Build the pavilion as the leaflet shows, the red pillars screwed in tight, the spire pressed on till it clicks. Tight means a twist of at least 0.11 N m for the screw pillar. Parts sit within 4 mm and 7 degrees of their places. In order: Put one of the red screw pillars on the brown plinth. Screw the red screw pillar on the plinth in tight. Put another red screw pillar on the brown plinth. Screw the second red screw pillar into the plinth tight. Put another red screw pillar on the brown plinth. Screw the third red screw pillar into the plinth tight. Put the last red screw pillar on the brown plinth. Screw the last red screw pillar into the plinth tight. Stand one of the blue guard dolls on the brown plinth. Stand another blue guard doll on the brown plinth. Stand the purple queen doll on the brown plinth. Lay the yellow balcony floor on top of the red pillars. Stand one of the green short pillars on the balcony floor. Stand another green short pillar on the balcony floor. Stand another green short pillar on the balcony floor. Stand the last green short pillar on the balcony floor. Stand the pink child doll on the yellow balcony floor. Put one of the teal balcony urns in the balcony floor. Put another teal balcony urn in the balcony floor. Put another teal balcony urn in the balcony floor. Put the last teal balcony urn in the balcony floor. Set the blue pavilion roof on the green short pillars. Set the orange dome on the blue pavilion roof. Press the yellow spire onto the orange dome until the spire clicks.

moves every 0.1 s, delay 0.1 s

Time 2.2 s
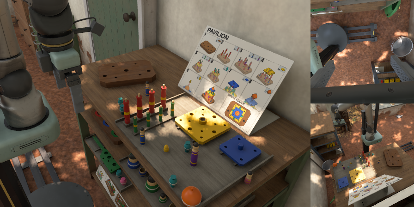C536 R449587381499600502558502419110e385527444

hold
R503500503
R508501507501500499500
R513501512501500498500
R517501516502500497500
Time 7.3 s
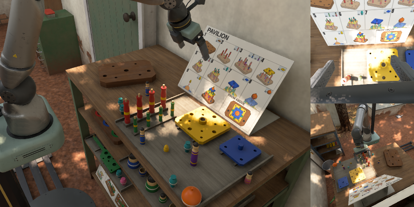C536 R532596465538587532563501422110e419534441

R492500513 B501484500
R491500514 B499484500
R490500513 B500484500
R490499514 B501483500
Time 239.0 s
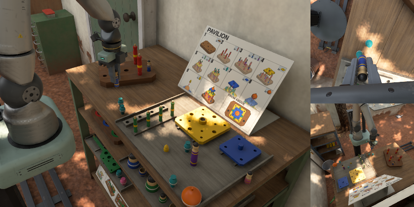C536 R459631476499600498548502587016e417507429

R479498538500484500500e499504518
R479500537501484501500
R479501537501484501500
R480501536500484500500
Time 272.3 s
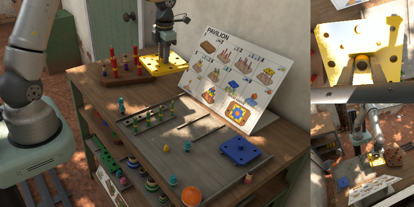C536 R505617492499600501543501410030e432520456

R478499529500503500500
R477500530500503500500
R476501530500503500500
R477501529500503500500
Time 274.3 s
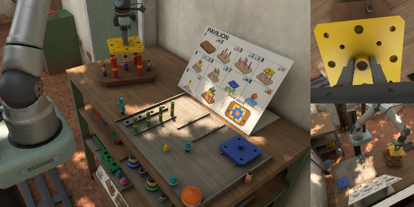C536 R462623544500600502525501403030e413530476

hold
hold
R500501499
R499502500
R498504500500501500500
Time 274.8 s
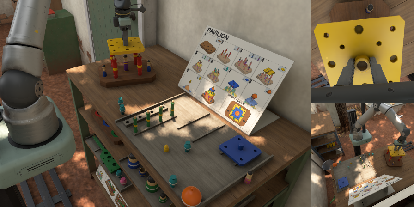C536 R462623544500600502525502403030e413530476

R498504500
R499504499
R499504499
R499504499
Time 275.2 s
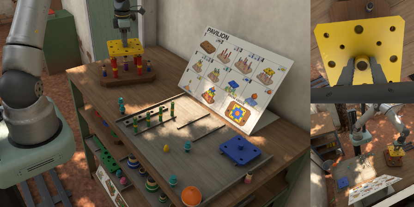C536 R461625544500600502524502403030e413530477

R499502499500501500500
R500501500
R500500500
hold
hold
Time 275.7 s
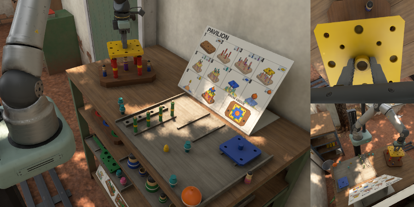C536 R461626544500600502524502403030e413531477

hold
R500500500
R500501499500499500500
R500502499
R500503500
R500503500
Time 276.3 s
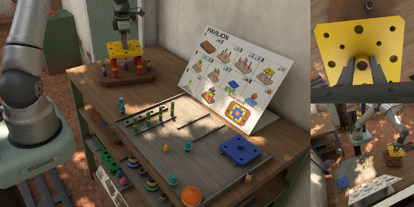C536 R461627544500600502524502403030e413531477

R500503500
R500504500
hold
hold
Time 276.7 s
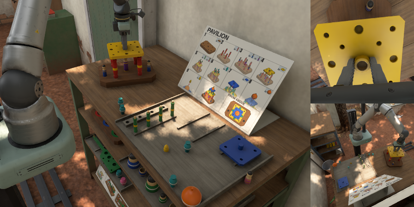C536 R461628544500600502524502403030e413531478

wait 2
R500500500
hold
R500502501
R499503501
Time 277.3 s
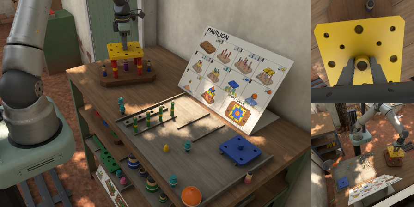C536 R461629544500600502524502403030e413531478

R500503500
R500502500
hold
R500501500
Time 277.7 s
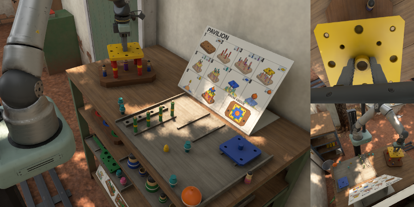C536 R461630544500600502524502403030e413532478

hold
hold
R500502500500500500516
hold
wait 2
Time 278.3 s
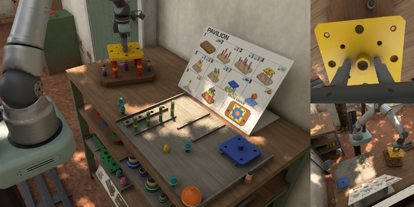C536 R461630544500600502525502403045e413532478

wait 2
R500495499
R501488498
R502480496
R505478492500500500503
R512483481500498500503
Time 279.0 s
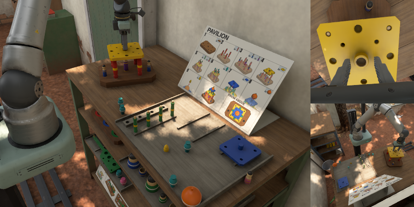C536 R461625543500600502525502403046e413530476

R519492470500497500494
R523498464500497500500
R523501462500496500500e507490485
R523502462500496500500
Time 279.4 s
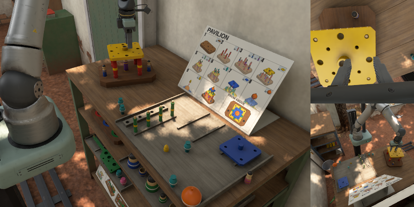C536 R469621532500600502528502404043e416524469

R522501462499497500497
R522500461499497500500
R521501461500497500500
R522503463500497500500
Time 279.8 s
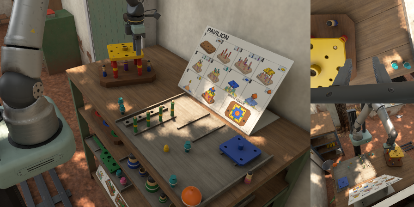C536 R479621515500600502533502406040e419520462

R522507464
R523510463499498500500
R525511462500498500497
R525512462500498500507
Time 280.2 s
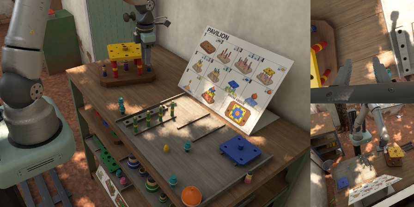C536 R489624499499600502537502407040e425518457

R524512463
R524512463500498500500
R525512464e517504497
R523512463500499500500
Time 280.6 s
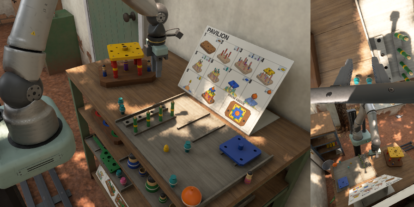C536 R501629483499600502539502408037e432519454

R521513464499498499497
R521515465500498499507
R520517469500498500500
R515526477
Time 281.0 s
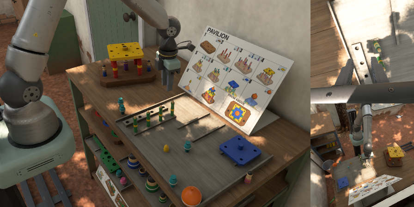C536 R511635467499600502542502409034e441521452

R508534486
R503536493
R500531497500500499503
R499523500
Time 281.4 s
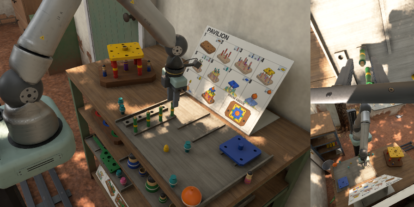C536 R515649460499600502543502410034e450527453

R499515501500500500496
R499508501
hold
hold
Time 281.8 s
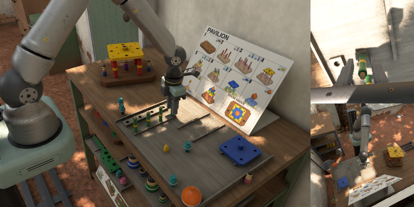C536 R515656460499600502543502410033e454531454

hold
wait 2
R500500500500500500495
hold
hold
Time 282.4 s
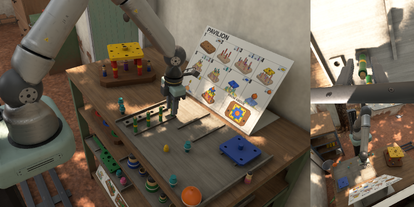C536 R515656460499600502543502410028e454531454

R500500500500500500495
hold
R500500500500500500495
hold
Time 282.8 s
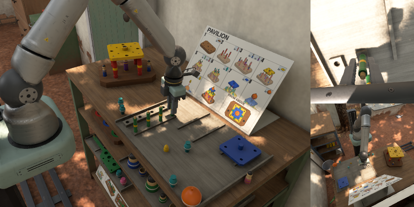C536 R515656460499600502543502410018e454531454

R500500500500500500495
hold
R500500500500500500496
hold
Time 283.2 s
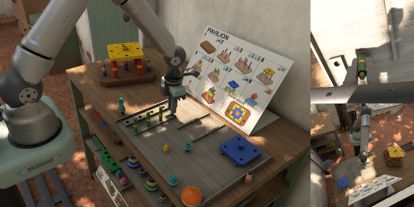C536 R515656460499600502543502410014e454531454

R500500500500500500496
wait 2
R500494500
R501486500
R501477500
R501471501e485488497
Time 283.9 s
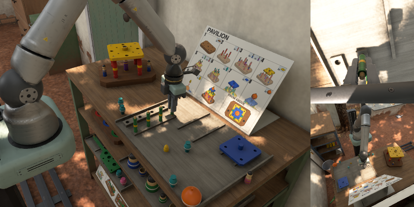C536 R515653460499600502543502410013e453529454

R500464502
R498460504
R495460511500502500500
R491464521500503500500
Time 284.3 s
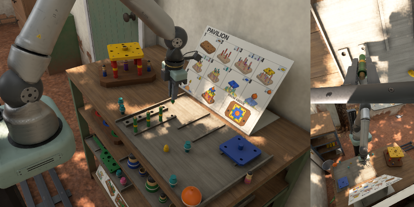C536 R515638461500600502543502410013e445523451

R486472530499503500500
R482479536500504500500
R481483537500504501500
R482483536500504501500
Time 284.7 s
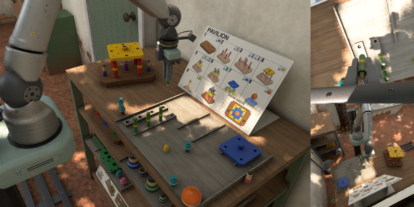C536 R509625473500600502538501408013e435518450

R483484537500504500500
R482484537500504500500
R481483536500504500500e485500508
R481482535500505500500
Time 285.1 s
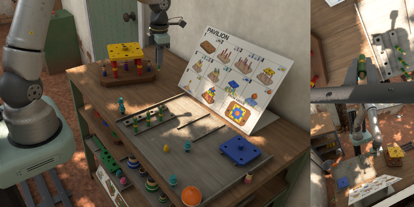C536 R500617489500600501532501405013e429517453

R480483536501504500500
R481485537501503500500
R481490539500503500500
R482495542
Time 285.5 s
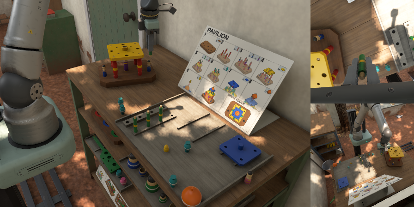C536 R491610505500600502526502404013e423518456

R482498540
R482500537
R481501538e493511519
R479501541
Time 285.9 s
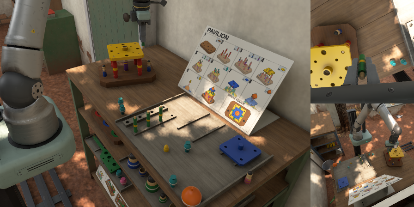C536 R483609522500600501525501403013e421521463

R480500541
R482499541
R483501542
R483503541
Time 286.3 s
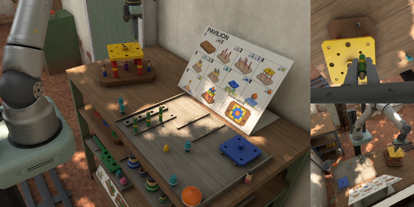C536 R474608540500600501525501403013e418527472

R485507532
R490511521
R495514511
R499514504
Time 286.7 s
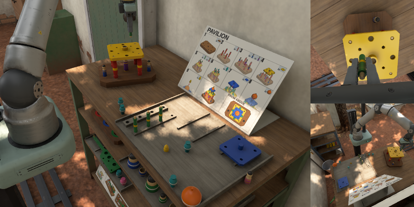C536 R467611553500600501525501403013e418535480

R500508500
hold
R500500500
hold
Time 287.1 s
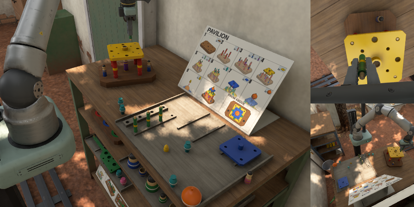C536 R467615554500600502525502403013e418536481

hold
R500502499
R500504499
R500507500
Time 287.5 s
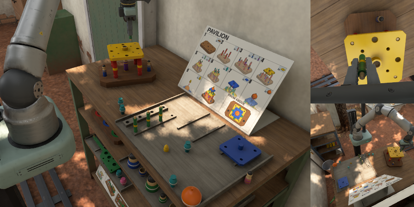C536 R467615554500600502525502403013e418536482

R500510501
R500511501
R500510500
R500508500
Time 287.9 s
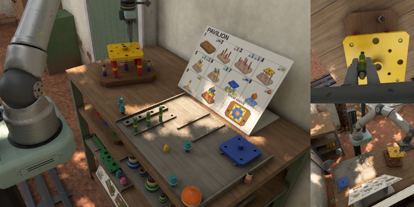C536 R467619555500600502525501403013e418537482

R500506500
hold
R500501499
hold
